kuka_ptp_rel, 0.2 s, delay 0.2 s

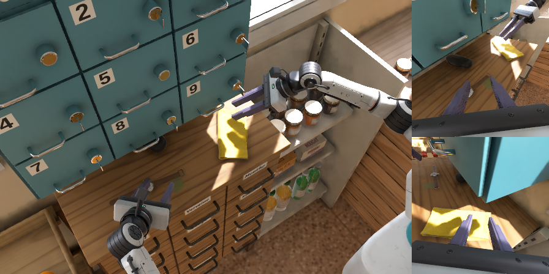R joints 89 11 -67 59 -95 59 -10, 689 67 54, 45 63 -63, 81 -58 -1, 43. L joints -49 105 58 77 138 -63 -52, 572 411 90, 58 -57 -58, -71 -71 0, 55. Torso joints 354. Camera 75 568 1074, 47 -29 -83, -55 -84 -1

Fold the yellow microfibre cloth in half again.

R: PTP_REL {A1 -0.19, A2 -0.11, A3 0.18, A4 -0.37, A5 0.16, A6 -0.30, A7 -0.80}
R: GRIP(47.0)
L: PTP_REL {A1 -0.08, A2 0.07, A3 0.00, A4 -0.08, A5 0.06, A6 0.02, A7 -0.05}
